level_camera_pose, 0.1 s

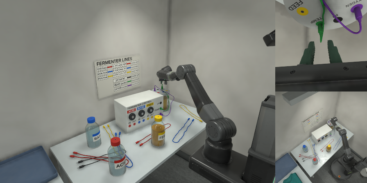R 249 493 1640, -3 71 70, -100 0 -5, 27. Base. Camera 1537, -1 33 94, 100 3 0
R562623660497571570400500495027 B500500500

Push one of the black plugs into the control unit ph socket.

R563619657497572570400500496027
